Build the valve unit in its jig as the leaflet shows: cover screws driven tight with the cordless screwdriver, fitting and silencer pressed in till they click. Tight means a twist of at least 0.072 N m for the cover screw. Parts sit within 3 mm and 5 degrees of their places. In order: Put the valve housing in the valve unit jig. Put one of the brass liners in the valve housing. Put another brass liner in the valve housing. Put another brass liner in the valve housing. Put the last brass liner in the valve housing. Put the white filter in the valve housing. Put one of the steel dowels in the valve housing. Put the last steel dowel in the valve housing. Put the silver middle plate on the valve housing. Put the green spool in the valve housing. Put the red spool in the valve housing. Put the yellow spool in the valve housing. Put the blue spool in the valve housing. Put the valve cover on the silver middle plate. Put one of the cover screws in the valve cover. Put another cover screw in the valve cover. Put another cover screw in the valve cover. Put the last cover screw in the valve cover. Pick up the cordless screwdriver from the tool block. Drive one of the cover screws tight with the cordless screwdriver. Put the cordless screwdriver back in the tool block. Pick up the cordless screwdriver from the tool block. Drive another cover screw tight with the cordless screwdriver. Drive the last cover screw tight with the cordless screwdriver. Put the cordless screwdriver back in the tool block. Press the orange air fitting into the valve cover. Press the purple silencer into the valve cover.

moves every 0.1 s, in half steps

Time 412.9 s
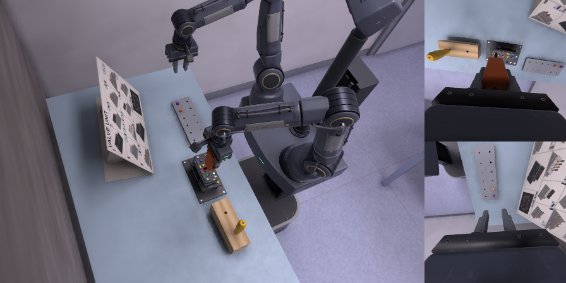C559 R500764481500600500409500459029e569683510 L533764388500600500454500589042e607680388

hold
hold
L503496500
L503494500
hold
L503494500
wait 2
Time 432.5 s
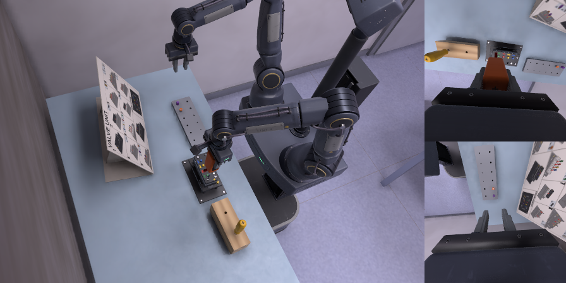C559 R499763481500600500409500459029e569683510 L533767387499600500454499589042e606680387

hold
L504508498
hold
hold
hold
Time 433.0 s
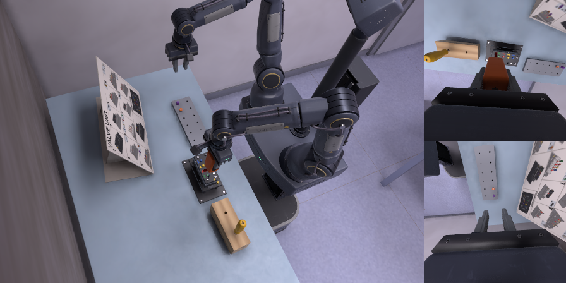C559 R499763481500600500409500459029e569683510 L533767387499600500454499589042e606680387

L506508500
hold
hold
L504508498
hold
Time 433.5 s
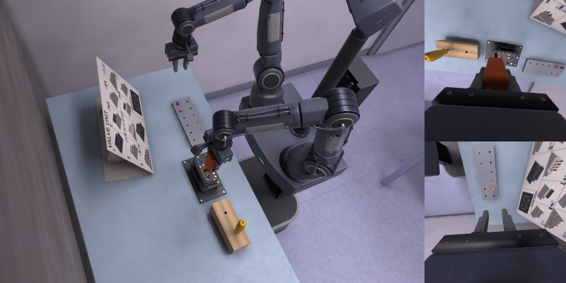C559 R499763481500600500409500459029e569683510 L533768387499600500453499588042e606680387

hold
L504512498
L504508498
hold
hold
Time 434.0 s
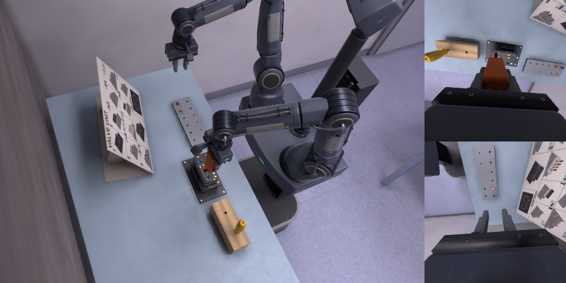C559 R499763481500600500409500459029e569683510 L533768387499600500454499589042e606680387

hold
hold
hold
L506508500
L506512500
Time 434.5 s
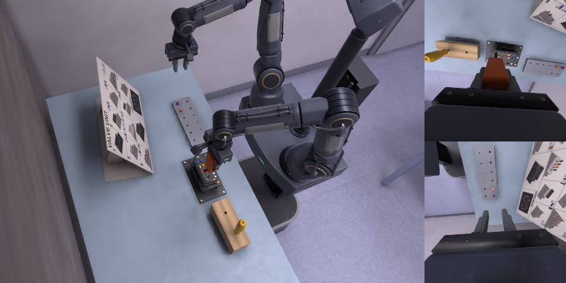C559 R499763481500600500409500459029e569683510 L533768387499600500454499589042e606680387

L506508500
hold
hold
hold
hold
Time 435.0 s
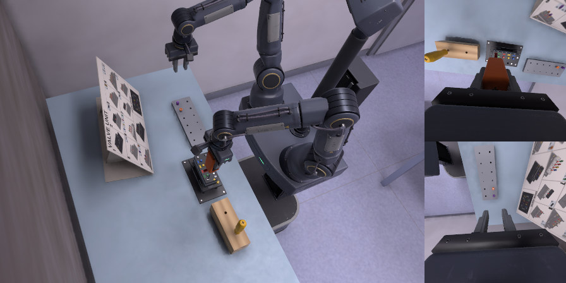C559 R499763481500600500409500459029e569683510 L533768387499600500454499589042e606680387

hold
L506508500
hold
hold
L504508501
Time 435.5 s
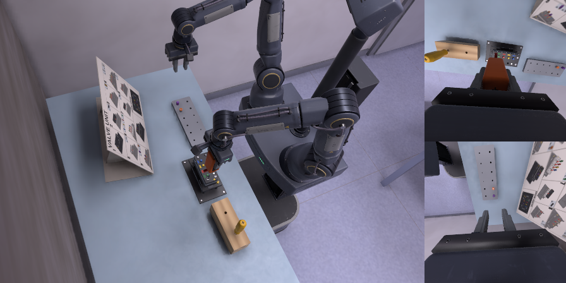C559 R499763481500600500409500459029e569683510 L533768387498600500454499589042e606680387

hold
hold
L504508498
hold
hold
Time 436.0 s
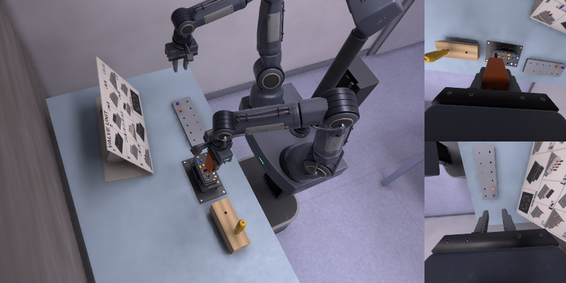C559 R499763481500600500409500459029e569683510 L533768387499600500453499588042e606680387

L506506500
hold
L506506500
hold
hold
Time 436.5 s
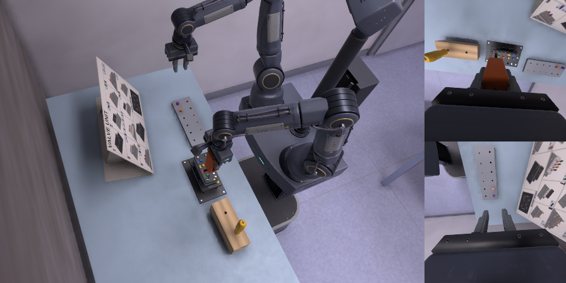C559 R499763481500600500409500459029e569683510 L533768387499600500453499588042e606680387

L504506501
hold
hold
hold
hold
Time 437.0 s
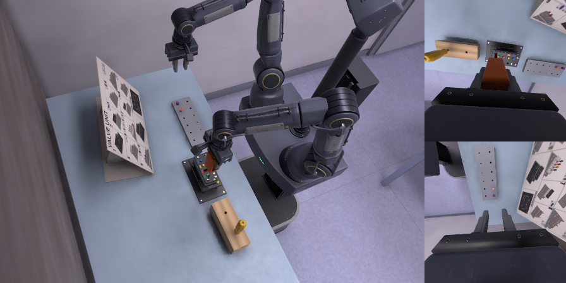C559 R499763481500600500409500459029e569683510 L533768387499600500453499589042e606680387

L506508500
hold
hold
hold
hold
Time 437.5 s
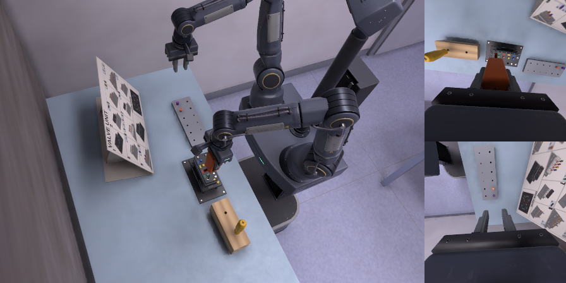C559 R499763481500600500409500459029e569683510 L533768387499600500454499589042e606680387

hold
L503506500
hold
hold
L506506500
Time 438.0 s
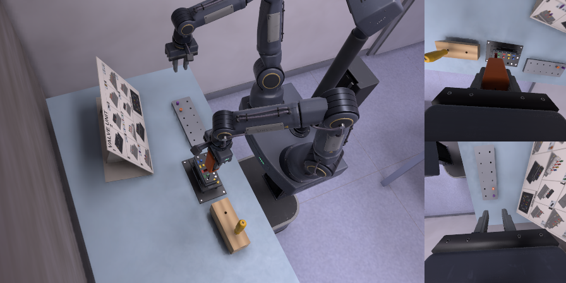C559 R499763481500600500409500459029e569683510 L533768387499600500454500589042e606680387

hold
hold
L504506501
hold
L503506500
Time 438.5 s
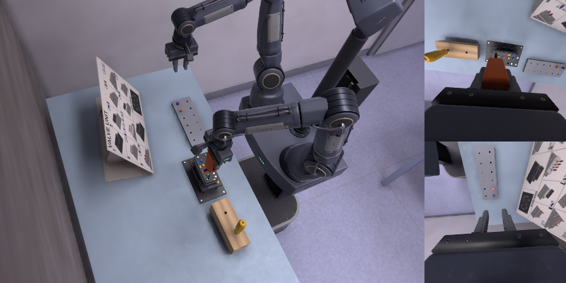C559 R499763481500600500409500459029e569683510 L533768387499600500454500589042e606680388

hold
hold
hold
L506506500
hold
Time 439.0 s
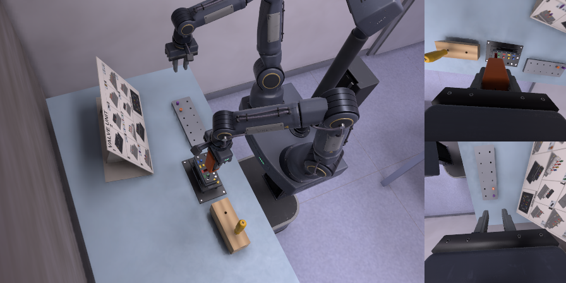C559 R499763481500600500409500459029e569683510 L533769387499600500454499589042e606680387

L504506501
L503504500
hold
hold
hold
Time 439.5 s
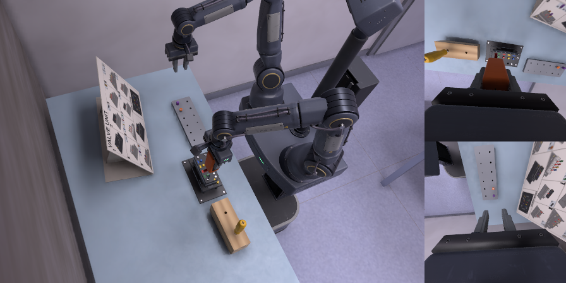C559 R499763481500600500409500459029e569683510 L533769387499600500454499589042e606680387

L504506501
hold
L504506501
hold
hold
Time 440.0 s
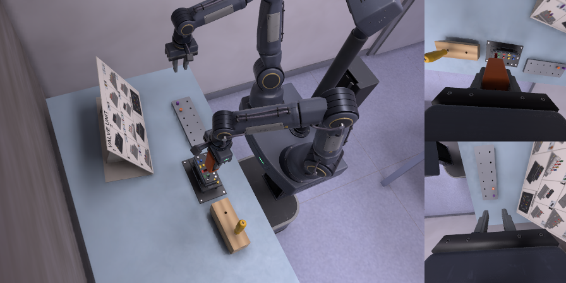C559 R499763481500600500409500459029e569683510 L533769387499600500454500589042e606680388

hold
hold
hold
hold
hold
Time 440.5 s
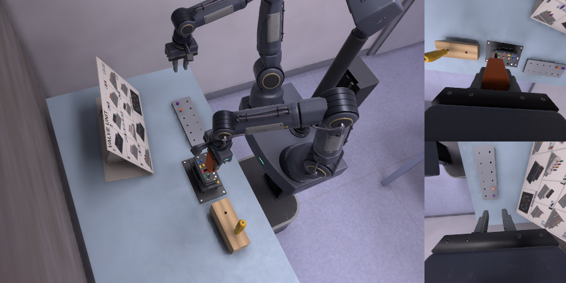C559 R499763481500600500409500459029e569683510 L533769387499600500453500588042e606680388

hold
hold
hold
hold
hold
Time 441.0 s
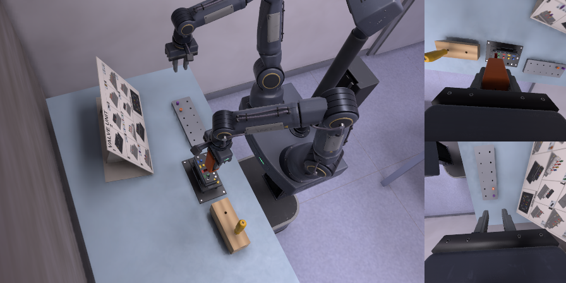C559 R499763481500600500409500459029e569683510 L533769387499600500454500589042e606680388

L506508500
hold
hold
L503504500
hold
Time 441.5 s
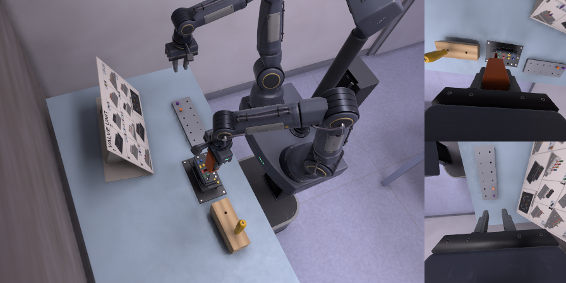C559 R500763481500600500409500459029e569683510 L533769387499600500454500589042e606680387

hold
L506504500
hold
L504506501
L503506500
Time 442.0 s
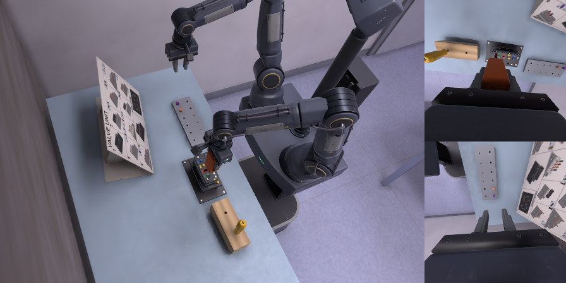C559 R500763481500600500409500459029e569683510 L533769387499600500454500589042e606680388

hold
hold
hold
hold
hold
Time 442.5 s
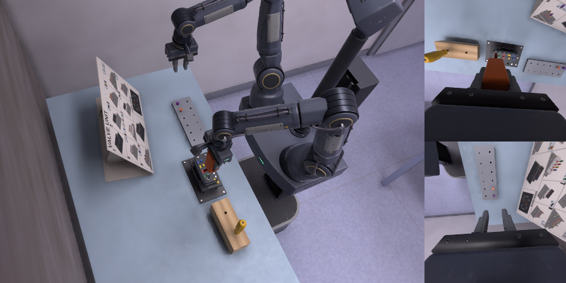C559 R499763481500600500409500459029e569683510 L533769387499600500454500589042e606680387

hold
hold
hold
L503504500
hold
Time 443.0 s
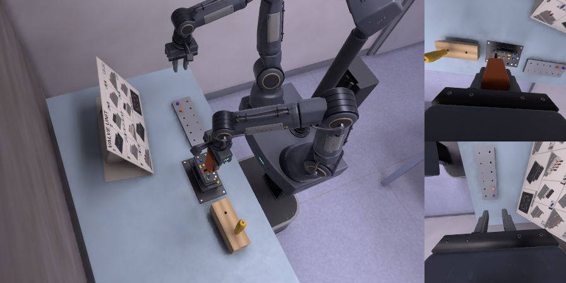C559 R499763481500600500409500459029e569683510 L533769387499600500453500588042e606680388

hold
L506506500
hold
hold
hold
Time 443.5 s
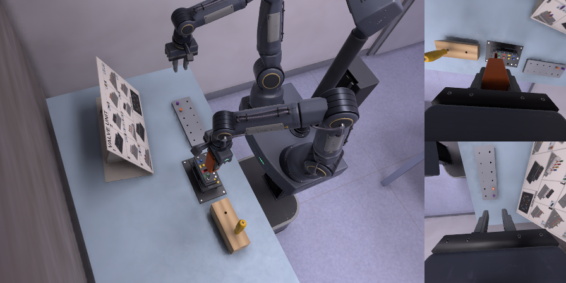C559 R499763481500600500409500459029e569683510 L533769387499600500453500588042e606680387

hold
L503504500
hold
L503504500
hold
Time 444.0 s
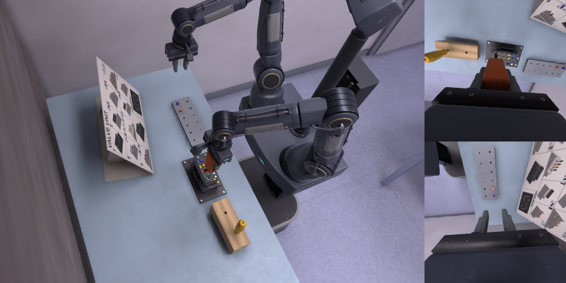C559 R499763481500600500409500459029e569683510 L533769387499600500454500589042e606680387

L504506501
hold
hold
L504504498
hold
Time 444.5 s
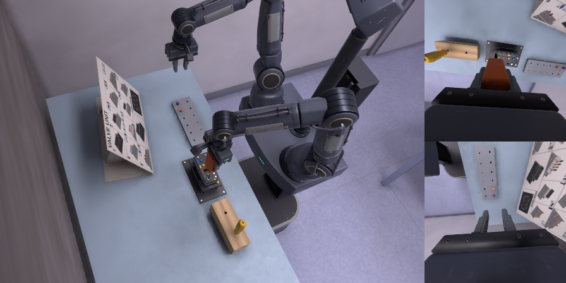C559 R499763481500600500409500459029e569683510 L533769387499600500454500589041e606680388

hold
hold
L504504501
hold
hold
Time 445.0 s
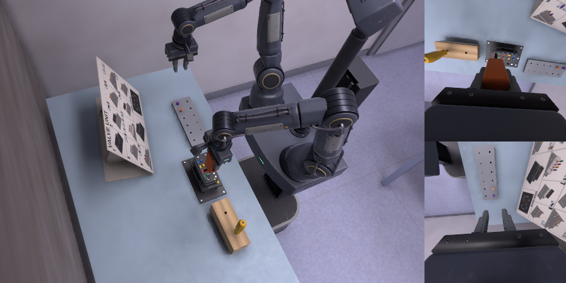C559 R499763481500600500409500459029e569683510 L533769387499600500454500589042e606680387

hold
hold
hold
hold
hold
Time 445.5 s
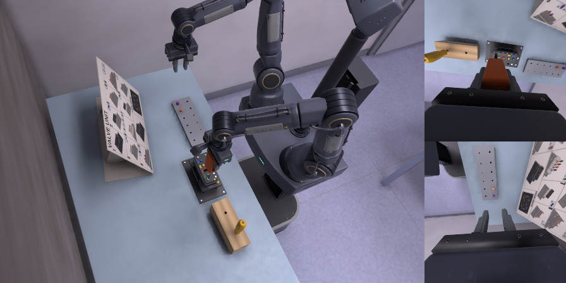C559 R499763481500600500409500459029e569683510 L533769387499600500454500589042e606680387

L506506500
hold
L504506501
L503504500
L503504500
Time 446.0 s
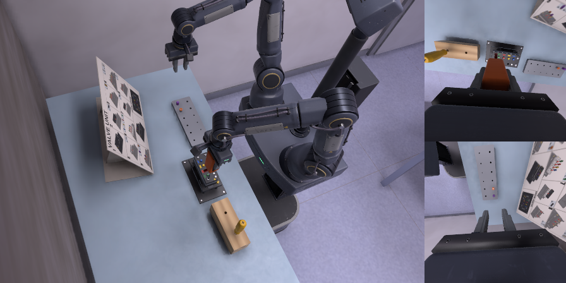C559 R499763481500600500409500459029e569683510 L533769387499600500453500588042e606680388

hold
hold
hold
hold
hold
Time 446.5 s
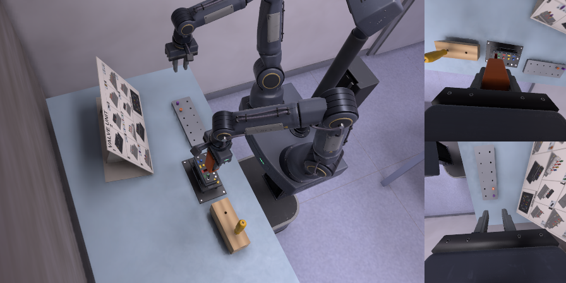C559 R499763481500600500409500459029e569683510 L533769387499600500454500589042e606680388

hold
hold
hold
hold
hold
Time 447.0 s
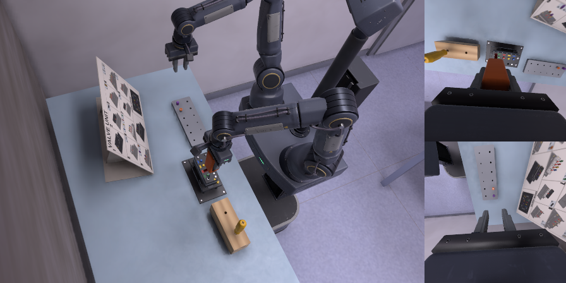C559 R499763481500600500409500459029e569683510 L533769387499600500454500589042e606680388

hold
hold
L506502500
L506504500
hold
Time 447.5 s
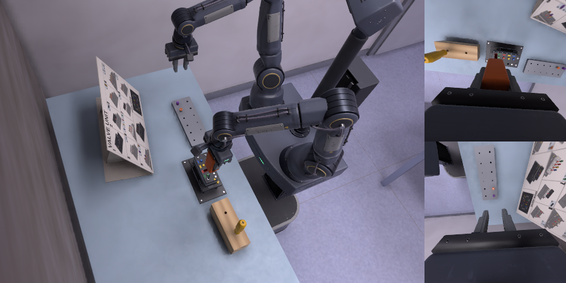C559 R500763481500600500409500459029e569683510 L533769387498600500454499589042e606680387

L503506500
hold
hold
hold
hold
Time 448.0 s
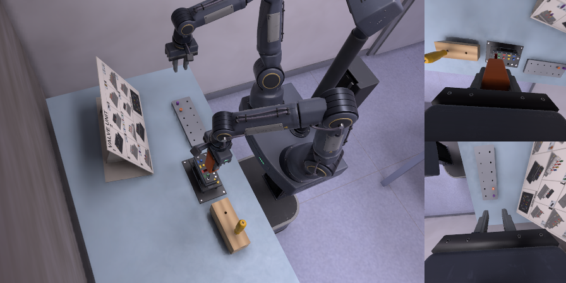C559 R499763481500600500409500459029e569683510 L533770387499600500454500589042e606680387

L506504500
hold
hold
hold
hold
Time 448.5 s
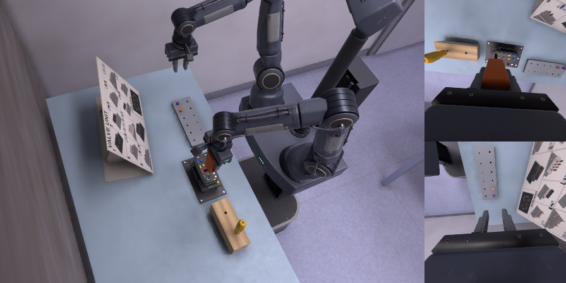C559 R499763481500600500409500459029e569683510 L533770387498600500454499589042e606680387

hold
L504504501
hold
L503504500
hold
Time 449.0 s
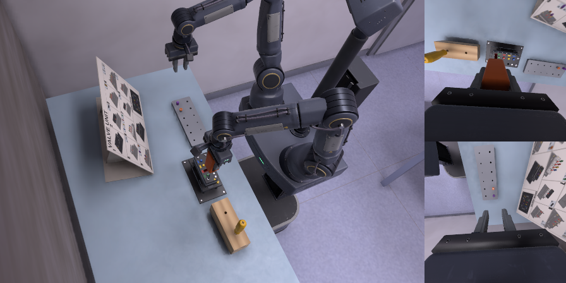C559 R499763481500600500409500459029e569683510 L533770387499600500453500588042e606680387

hold
L506506500
hold
L504504498
hold
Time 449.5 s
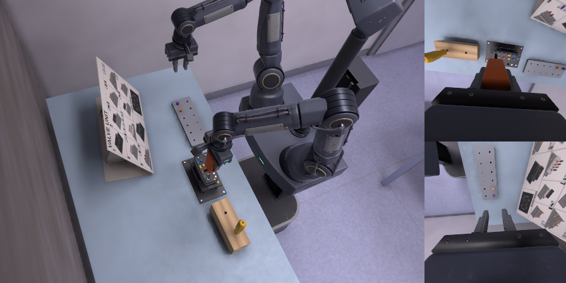C559 R499763481500600500409500459029e569683510 L533770387498600500453499588042e606680387

hold
hold
hold
hold
L504504501
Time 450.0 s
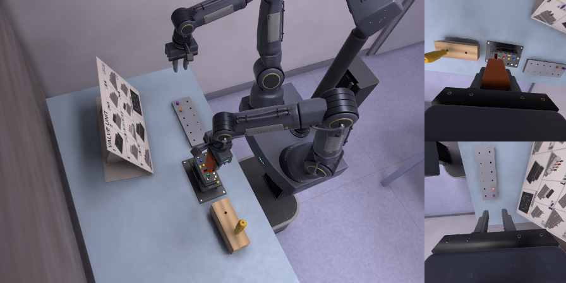C559 R499763481500600500409500459029e569683510 L533770387499600500454499589042e606680387

hold
hold
L503504500
hold
hold
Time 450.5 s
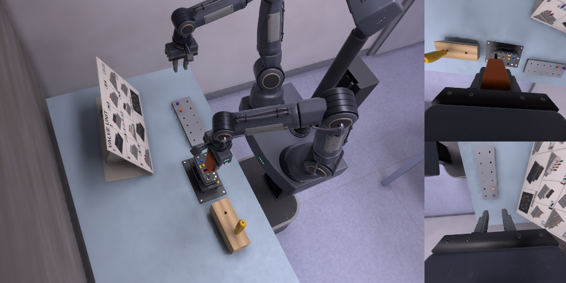C559 R499763481500600500409500459029e569683510 L533770387499600500454500589042e606680387

hold
hold
hold
hold
hold
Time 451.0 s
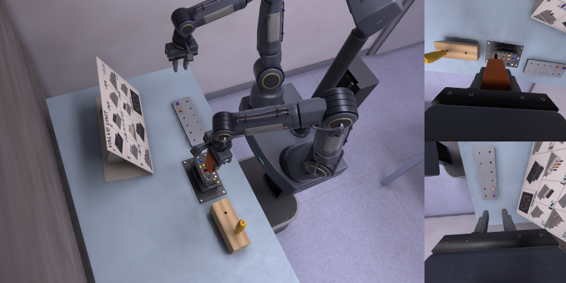C559 R499763481500600500409500459029e569683510 L533770387499600500454499589042e606680387

hold
hold
hold
hold
hold
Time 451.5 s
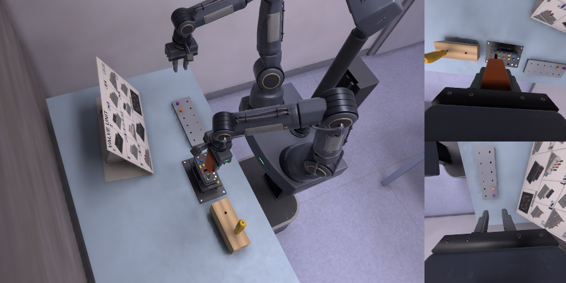C559 R499763481500600500409500459029e569683510 L533770387499600500454500589042e606680387

hold
L504504501
L503506500
hold
hold
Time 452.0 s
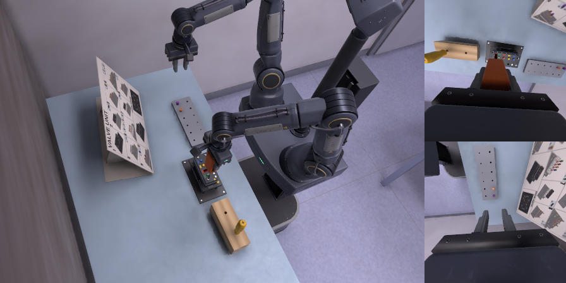C559 R499763481500600500409500459029e569683510 L533770387499600500453500589042e605680388

L506502500
L506504500
hold
L503504500
hold
